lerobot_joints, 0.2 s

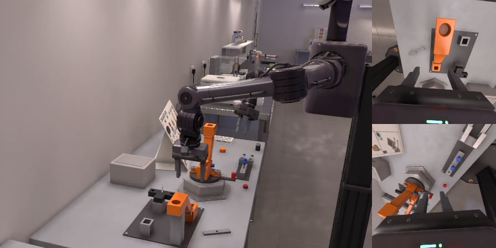R joints 46 57 -61 118 -64 -9 13, 405 -98 1022, 8 50 -86, -81 -47 -35, 30. L joints 88 75 -102 82 -74 10 12, 455 466 1021, 2 -16 -99, 100 9 0, 72. Torso joints 877. Base. Camera 98 1473 1525, 34 -90 -29, -93 -36 4
{"right_j1.pos": 45.9, "right_j2.pos": 57.2, "right_j3.pos": -60.6, "right_j4.pos": 118.0, "right_j5.pos": -64.5, "right_j6.pos": -8.9, "right_j7.pos": 13.0, "right_grip.pos": 27, "left_j1.pos": 87.9, "left_j2.pos": 75.0, "left_j3.pos": -101.6, "left_j4.pos": 81.9, "left_j5.pos": -74.1, "left_j6.pos": 10.2, "left_j7.pos": 12.3, "left_grip.pos": 66, "t1.pos": 876.8, "forward.pos": 0.0, "left.pos": 0.0, "turn_left.pos": 0.0}

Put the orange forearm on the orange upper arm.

{"right_j1.pos": 43.0, "right_j2.pos": 66.6, "right_j3.pos": -56.2, "right_j4.pos": 117.5, "right_j5.pos": -63.0, "right_j6.pos": 4.9, "right_j7.pos": 13.2, "right_grip.pos": 21, "left_j1.pos": 87.9, "left_j2.pos": 73.7, "left_j3.pos": -101.9, "left_j4.pos": 79.1, "left_j5.pos": -74.7, "left_j6.pos": 9.3, "left_j7.pos": 10.9, "left_grip.pos": 66, "t1.pos": 876.8, "forward.pos": 0.0, "left.pos": 0.0, "turn_left.pos": 0.0}
